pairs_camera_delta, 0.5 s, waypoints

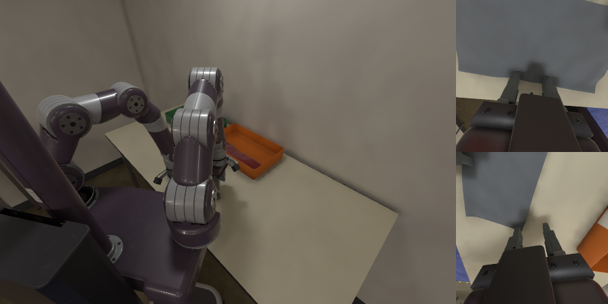R -38 136 962, 2 79 62, 39 -58 72, 45. L -218 176 987, 2 78 62, 62 48 -62, 48. Base. Camera 760, -3 -78 -62

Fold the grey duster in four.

R: position x=-14 y=-9 z=+15 rotation rx=-0.4 ry=-17.2 rz=-13.5 grip=+4 | L: position x=+0 y=+1 z=+0 rotation rx=+0.0 ry=-0.1 rz=+0.1 grip=+1 | base forward=+0 left=+0 turn_left=+0.0
